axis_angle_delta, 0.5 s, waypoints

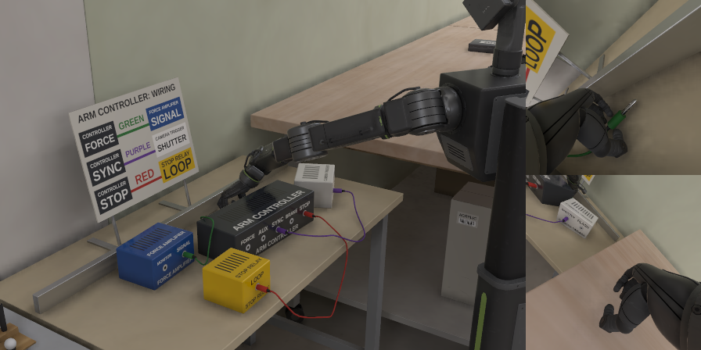R 518 -166 1002, 0 0 -100, 71 70 0, 14, tips 14 20 90, 14 58 92, 5 37 63, -8 33 55, -18 33 50. L 553 543 818, -12 5 -99, -43 -90 0, 14, tips 14 -21 90, 14 -58 91, 5 -37 62, -8 -34 55, -18 -33 50. Base. Camera -1234 1085 1736, 87 -31 -39, -34 -94 -1

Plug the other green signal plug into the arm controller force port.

right position: 0.0 0.0 0.0; gripper: 1.5; thumb: 0.0 -0.1 0.1; index: 0.0 0.1 0.0; middle: 0.0 0.0 0.0; ring: 0.0 0.1 -0.1; little: 0.1 -0.1 0.0
left position: 0.0 0.0 -0.2; rotation: 0.75 -0.64 -0.17 0.1; gripper: 0.4; thumb: 0.1 -0.9 -0.3; index: 0.2 0.9 -0.3; middle: 0.0 0.0 -0.3; ring: 0.0 0.0 -0.3; little: 0.0 0.0 -0.2
base: 0.0 -0.1 0.0
